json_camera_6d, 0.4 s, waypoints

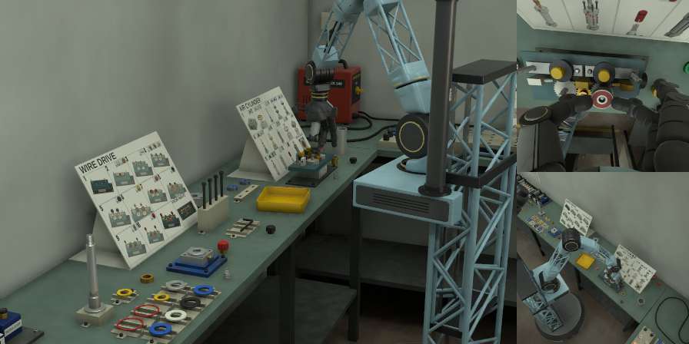R 221 -89 2790, 2 96 28, 36 -27 89, 28, tips 0 -28 159, 30 95 176, 0 23 161, -30 94 176. Base. Camera 809, -1 -96 -28
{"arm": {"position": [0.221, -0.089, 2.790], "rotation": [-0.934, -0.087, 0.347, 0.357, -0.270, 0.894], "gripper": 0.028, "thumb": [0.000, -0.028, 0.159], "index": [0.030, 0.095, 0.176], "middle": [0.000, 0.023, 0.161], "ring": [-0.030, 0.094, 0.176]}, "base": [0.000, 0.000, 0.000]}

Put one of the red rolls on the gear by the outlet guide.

{"arm": {"position": [0.221, -0.079, 2.794], "rotation": [-0.934, -0.087, 0.348, 0.358, -0.270, 0.894], "gripper": 0.014, "thumb": [0.000, -0.019, 0.154], "index": [0.030, 0.095, 0.176], "middle": [0.000, 0.008, 0.153], "ring": [-0.030, 0.094, 0.176]}, "base": [0.000, 0.000, 0.000]}
